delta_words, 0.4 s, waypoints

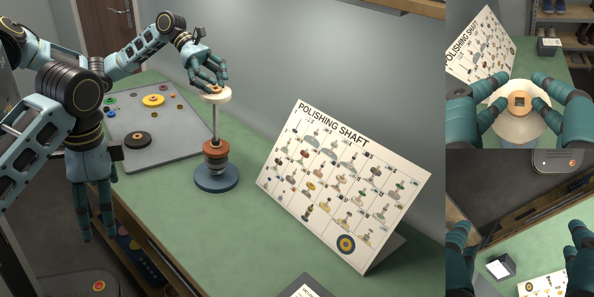R -208 459 451, 0 100 0, -20 0 98, 112, tips 19 -66 131, 19 66 131, -19 66 131, -19 -66 131. L -17 462 912, 59 50 -64, -74 0 -68, 25, tips 19 21 131, 19 -20 131, -19 -23 132, -19 23 132. Base. Camera 812, 0 60 80, 100 0 0

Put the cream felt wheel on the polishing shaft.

R tipaway 0 L down 30 away 1 ccw 1 close 1t500500500i500500500m500526490r500474490 B500500500
